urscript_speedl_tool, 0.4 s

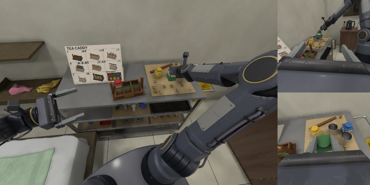R 240 478 599, -4 55 83, 100 0 5, 40. L -242 362 246, 87 7 49, 47 20 -86, 110. Base. Camera 691, 0 77 63, 100 0 0

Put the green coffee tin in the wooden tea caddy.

speedl(in_tool([0.054, -0.213, -0.011, 0.04, 0.00, -0.03]), a=5) # right
rq_move(194) # right
speedl(in_tool([0.000, 0.001, 0.000, 0.00, 0.00, 0.00]), a=5) # left
rq_move(0) # left
set_base([0.000, 0.000, 0.000])
